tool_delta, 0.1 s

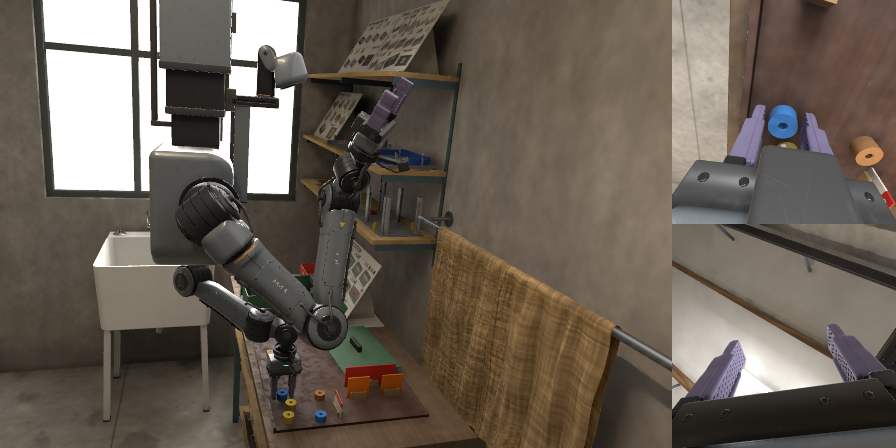R 118 -8 1010, 34 -85 -40, 37 -27 89, 94. L -93 888 1344, 0 100 0, 95 0 31, 43. Base. Camera 914, 2 25 97, 100 -8 0

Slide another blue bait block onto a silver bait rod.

R500500500 L500500500500500500460 B500500500
